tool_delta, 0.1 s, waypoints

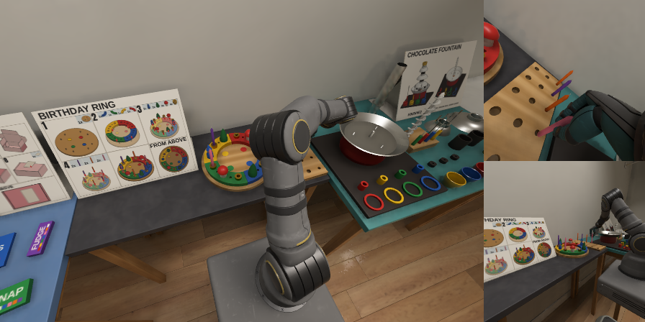R 264 524 562, 1 100 0, -6 0 100, 3, tips 11 29 104, 17 45 106, 3 42 103. Base. Camera 617, 0 78 63, 100 0 0

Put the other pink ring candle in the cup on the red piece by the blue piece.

R507498477500500500497t503509497i500491497m500500500 B500499500
